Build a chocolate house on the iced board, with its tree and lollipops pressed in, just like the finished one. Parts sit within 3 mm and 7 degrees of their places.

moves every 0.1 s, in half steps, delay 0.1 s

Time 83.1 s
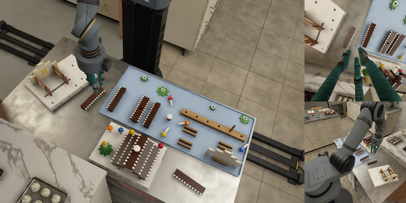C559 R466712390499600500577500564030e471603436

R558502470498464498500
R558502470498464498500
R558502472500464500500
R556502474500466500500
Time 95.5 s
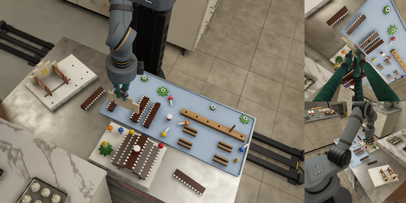C559 R488705378500600499543501591014e485605431

B499493500
hold
hold
hold
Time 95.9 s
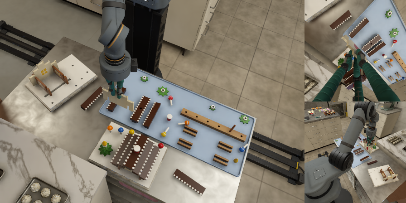C559 R486705379500600500543501590014e483605432

hold
hold
hold
hold
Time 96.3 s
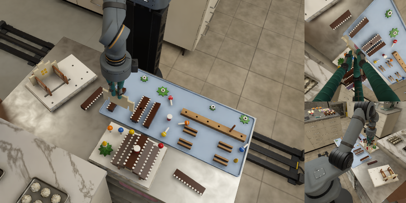C559 R486705379499600500543501591014e483605432

hold
R493500503500504500500
R487500506500510500500
R476498510500518500500
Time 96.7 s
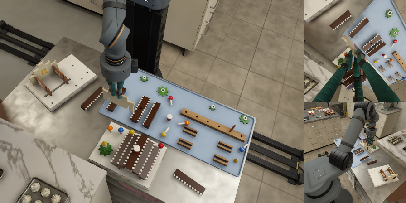C559 R485706379499600500543500590014e483605432

R465498514500524500500
R456498518500530500500
R453500522500534500500
R451500524500536500500
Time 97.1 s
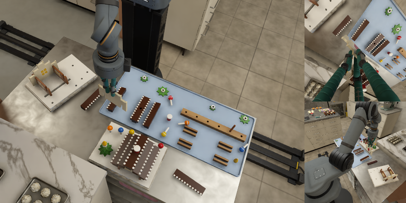C559 R477705383499600500561501579014e477602435

R451500522500536500500
R451500522502536500500
R451498522502536500500
R452498520500536500500
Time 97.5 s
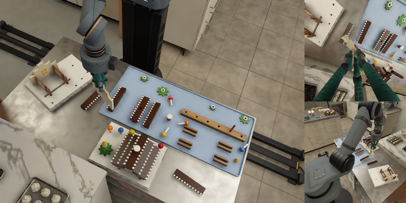C559 R467706388499600500580500560014e471600438

R452498520500536500500
R451500522500536500500
R451500524500534500500
R451498524500534500500
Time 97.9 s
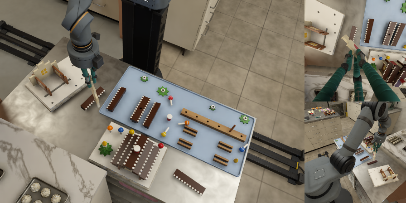C559 R457705391500600500592500539014e466599440

R451498522500536500500
R452500520500536500500
R452500518500536500500
R452498518500536500500
